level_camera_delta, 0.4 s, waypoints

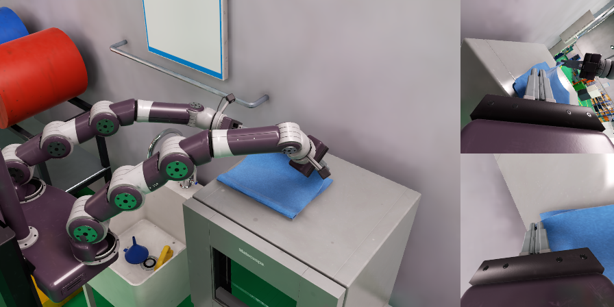R 250 810 1035, 53 74 42, -58 67 -46, 3. L 87 826 1212, 93 18 -31, -15 -59 -79, 3. Camera 2308, 0 59 81, 100 1 0

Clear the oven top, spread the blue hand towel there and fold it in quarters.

R501504502500500500503 L501504502498499500503
